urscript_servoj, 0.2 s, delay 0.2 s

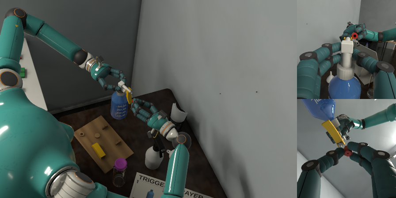R joints 55 56 -29 102 147 -56 -136, 451 -52 1072, -14 99 0, -89 -12 44, 6, tips 0 -12 145, 12 10 146, -12 13 146. L joints 86 80 -89 118 46 36 123, 453 59 1056, 19 -98 9, -98 -19 0, 13, tips 0 16 145, 12 -15 146, -12 -14 146. Torso joints 443. Base. Camera -138 -643 2300, 42 39 -82, 78 -62 11
servoj([0.9603, 0.9783, -0.4979, 1.7783, 2.5631, -0.9855, -2.3805]) # right
rq_move(242) # right
set_thumb([0.000, -0.012, 0.145]) # right
set_index([0.012, 0.010, 0.146]) # right
set_middle([-0.012, 0.013, 0.146]) # right
servoj([1.5092, 1.3997, -1.5550, 2.0564, 0.8038, 0.6334, 2.1417]) # left
rq_move(229) # left
set_thumb([0.000, 0.016, 0.145]) # left
set_index([0.012, -0.015, 0.146]) # left
set_middle([-0.012, -0.014, 0.146]) # left
set_torso([0.443])
set_base([0.000, 0.000, 0.0000])

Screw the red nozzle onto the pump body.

servoj([0.9640, 0.9644, -0.4936, 1.7706, 2.5480, -0.9896, -2.3708]) # right
rq_move(255) # right
set_thumb([0.000, -0.003, 0.142]) # right
set_index([0.012, 0.004, 0.144]) # right
set_middle([-0.012, 0.007, 0.144]) # right
servoj([1.5105, 1.4014, -1.5536, 2.0581, 0.8049, 0.6324, 2.1416]) # left
rq_move(255) # left
set_thumb([0.000, -0.012, 0.131]) # left
set_index([0.012, 0.012, 0.133]) # left
set_middle([-0.012, 0.009, 0.135]) # left
